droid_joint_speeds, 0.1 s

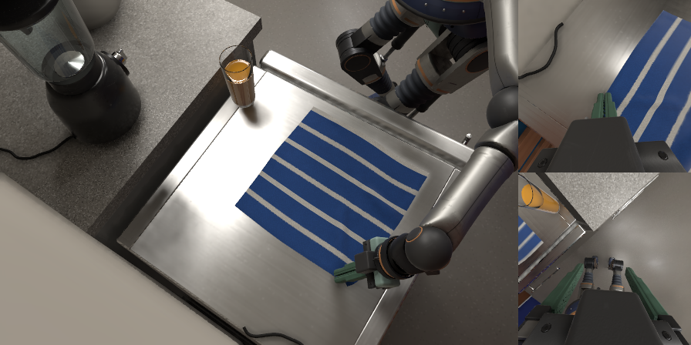R joints 107 5 -74 77 -77 111 -103, 410 15 256, 0 0 -100, 0 -100 0, 80. L joints 28 71 -11 46 90 -72 -51, 440 678 16, 50 -10 -86, -16 -99 2, 1. Torso joints 312. Camera 550 845 941, 0 -41 -91, -98 19 -9

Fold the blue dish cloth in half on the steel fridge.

[0.00, 0.00, 0.00, 0.00, 0.00, 0.00, 0.00, 0.00, 0.00, 0.00, 0.00, 0.00, 0.00, 0.00, 0.00, 1.00, 0.000]
